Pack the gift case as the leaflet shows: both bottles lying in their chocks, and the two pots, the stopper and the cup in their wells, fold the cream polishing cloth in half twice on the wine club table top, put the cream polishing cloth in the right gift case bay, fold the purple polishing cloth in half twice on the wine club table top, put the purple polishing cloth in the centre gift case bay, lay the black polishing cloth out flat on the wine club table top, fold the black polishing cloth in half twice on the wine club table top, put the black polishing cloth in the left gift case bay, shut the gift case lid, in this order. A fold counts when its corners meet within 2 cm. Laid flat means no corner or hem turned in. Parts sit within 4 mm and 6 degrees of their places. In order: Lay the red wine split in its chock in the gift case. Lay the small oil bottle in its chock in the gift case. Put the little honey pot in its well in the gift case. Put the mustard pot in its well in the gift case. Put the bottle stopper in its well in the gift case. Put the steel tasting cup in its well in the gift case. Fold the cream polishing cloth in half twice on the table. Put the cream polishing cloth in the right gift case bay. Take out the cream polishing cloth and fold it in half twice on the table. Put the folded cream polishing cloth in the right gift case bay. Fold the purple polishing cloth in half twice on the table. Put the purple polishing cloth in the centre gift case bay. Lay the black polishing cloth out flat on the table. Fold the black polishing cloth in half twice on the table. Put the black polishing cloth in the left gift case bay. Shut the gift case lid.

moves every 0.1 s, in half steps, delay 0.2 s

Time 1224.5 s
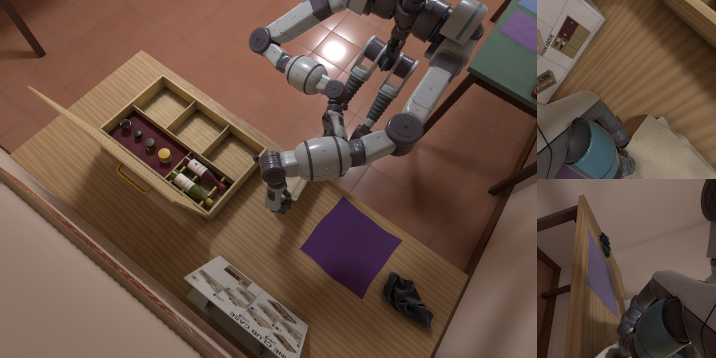C566 R583820422453570446543465417000t520552651i530568654m506567653e518808556 L542821369559576527532447578000t521450652i530431654m506433653e628744400

hold
hold
L500500500
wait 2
R505504496504500505500 L505506496501500502500
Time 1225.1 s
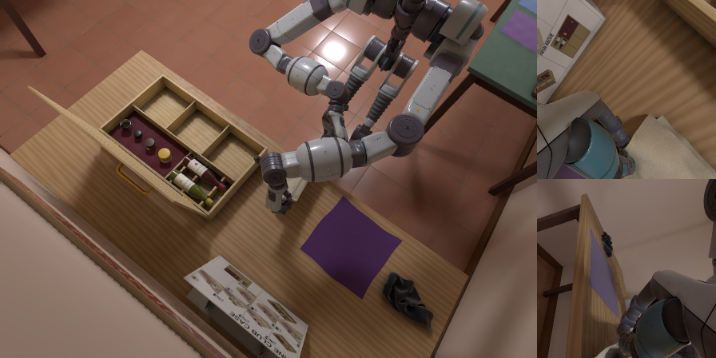C566 R583820422452570447543466416000t520552651i530568654m506567653e518808554 L543821369559576528532447578000t521450652i530431654m506433653e630744400

R510510493507500507500 L511512492502500503500
R518518487511500512500 L517518486505500506500
R521522485511500515500 L522520482506498508500
R523522484512500516500 L522522482507498510500
R523524484512500516500 L521522485507500510500e533508484
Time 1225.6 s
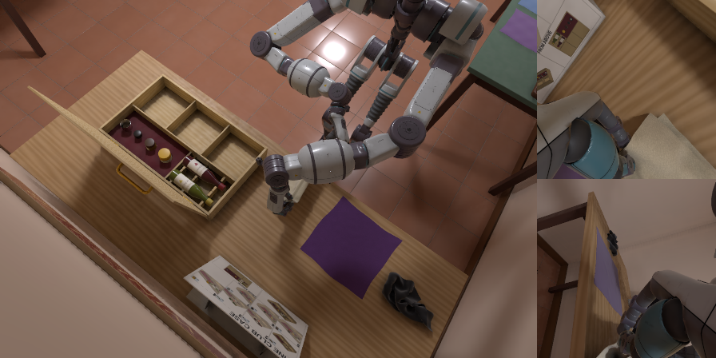C566 R585822421449570450545472415000t520552651i530568654m506567653e520809549 L544823368557577529534446577000t521450652i530431654m506433653e632746398

R523522484512500516500 L519520486506500508500e533506484
R519522486512502516500 L519518486506500508500
R519522486512500513500e519506452 L519522486507500510500
R518518484512500513500e518500453 L518514484507500510500
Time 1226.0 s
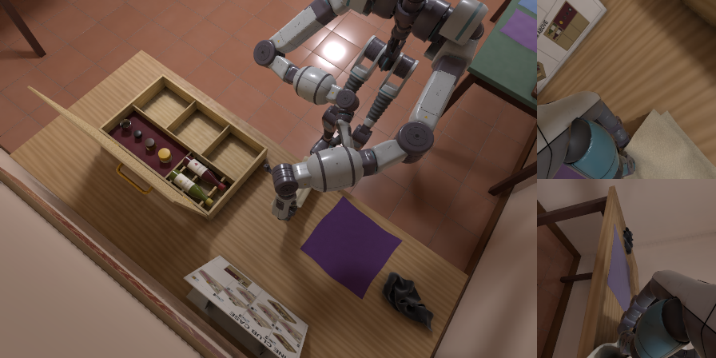C566 R589827417441567455547484413000t520552651i530568654m506567653e524812540 L548827364552579532537445575000t521450652i530431654m506433653e639747395

R517518486512500513500e518500457 L517516486506500508500
R516520488511500515500e521504460 L516520491506500508500
R513516488509500513500 L515516489506498508500
R513516491509500513500t502505499 L515516489506498508500
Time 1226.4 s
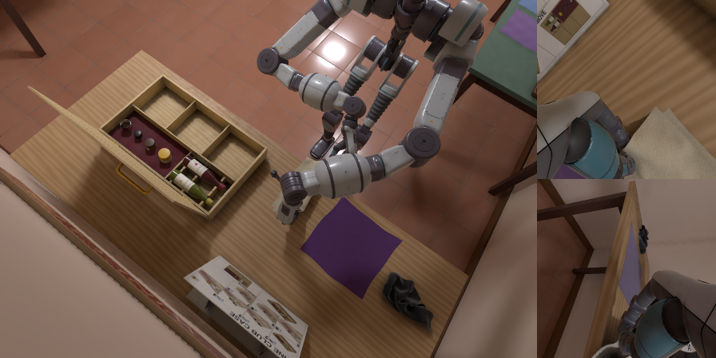C566 R592831415434565461548496412000t520552651i530568654m506567653e528813530 L552831362548580536540444572000t521450652i530431654m506433653e645750392

R516518491511500512500 L516518488506500508500
R516518491509500513500 L515516489506500508500
R515512489508500511500 L511512492505500506500
R510508493506500508500 L506508495504500505500
